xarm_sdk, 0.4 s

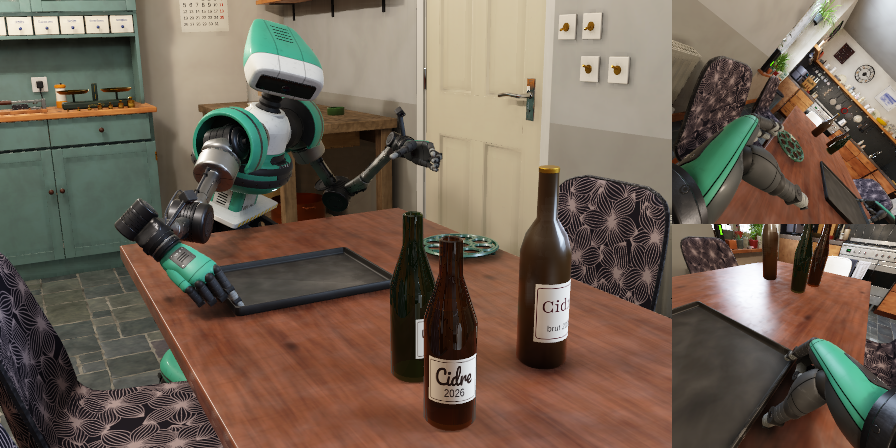R 386 -741 767, 28 43 -86, 87 -50 3, 62, tips 14 -7 124, 15 97 126, 6 43 74, -10 40 66, -21 39 59. L 542 50 916, -3 -99 -13, -100 4 -3, 96, tips 15 12 123, 21 -106 124, 4 -106 125, -13 -107 122, -28 -104 102. Camera 1049 -1852 1238, -35 90 -25, 93 36 -3
right.set_servo_cartesian([386.5, -740.9, 766.8, 177.8, -31.0, 61.2])
right.set_gripper_position(550)
right.move_thumb(13.7, -6.8, 124.4)
right.move_index(15.4, 97.1, 126.3)
right.move_middle(5.9, 43.4, 74.1)
right.move_ring(-10.1, 40.0, 65.7)
right.move_little(-21.5, 39.1, 59.3)
left.set_servo_cartesian([541.8, 50.5, 915.8, -167.1, -82.4, -104.8])
left.set_gripper_position(850)
left.move_thumb(15.1, 12.0, 123.1)
left.move_index(21.1, -105.6, 124.2)
left.move_middle(4.0, -106.2, 125.3)
left.move_ring(-12.6, -106.9, 121.5)
left.move_little(-28.1, -104.4, 102.2)

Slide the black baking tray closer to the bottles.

right.set_servo_cartesian([407.4, -769.3, 766.5, 177.7, -26.1, 58.4])
right.set_gripper_position(557)
right.move_thumb(14.9, -7.1, 124.4)
right.move_index(14.7, 102.8, 123.9)
right.move_middle(5.9, 43.5, 73.9)
right.move_ring(-10.1, 40.1, 65.8)
right.move_little(-21.4, 39.4, 59.3)
left.set_servo_cartesian([541.9, 50.4, 915.7, -167.2, -82.4, -104.8])
